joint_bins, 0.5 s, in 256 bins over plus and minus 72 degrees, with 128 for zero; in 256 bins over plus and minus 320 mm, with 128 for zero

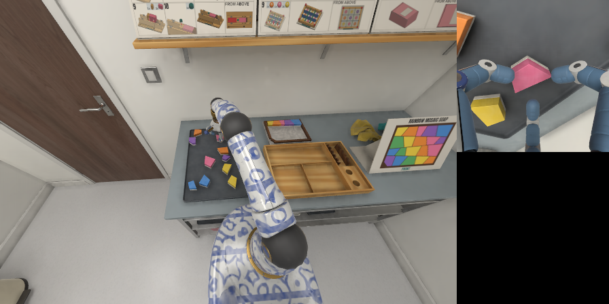R joints -20 61 -11 59 12 53 -5, 685 167 45, 14 4 -99, 96 23 14, 48, tips 0 -32 132, 28 16 133, -28 16 133. Torso joints 588. Base. Camera 14 146 744, 61 -4 -79, -6 -100 0

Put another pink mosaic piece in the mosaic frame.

130 146 127 88 127 163 134 87 128 128 128 128 128 128 128 128 128 128 128 128 128
